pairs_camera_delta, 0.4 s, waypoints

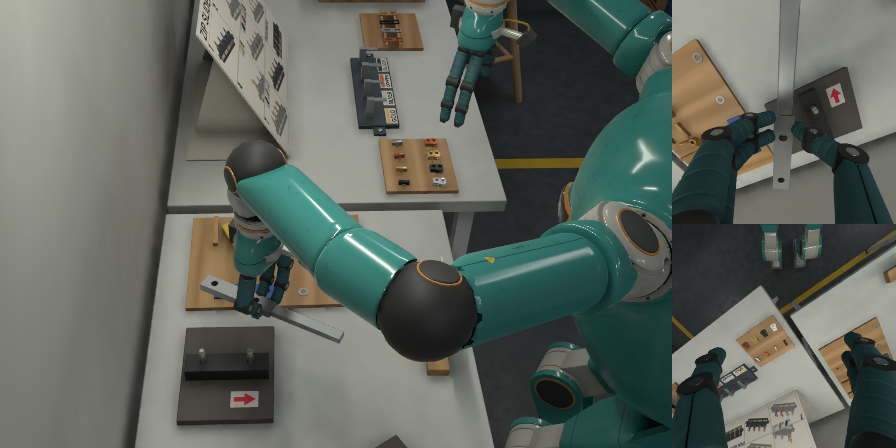R 209 -208 1277, -3 72 69, -47 60 -65, 126, tips 0 -75 146, 12 74 147, -12 74 147. L -100 105 1123, -3 72 70, -43 62 -66, 16, tips 0 17 144, 12 -17 146, -12 -16 146. Camera 971, 3 -72 -69

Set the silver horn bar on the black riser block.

R: position x=+0 y=+0 z=+0 | L: position x=-2 y=+27 z=-16 rotation rx=+0.6 ry=-15.3 rz=-14.8 grip=-15 thumb thumb_x=+0 thumb_y=-20 thumb_z=-10 index index_x=+0 index_y=+17 index_z=-7 middle middle_x=+0 middle_y=+18 middle_z=-8
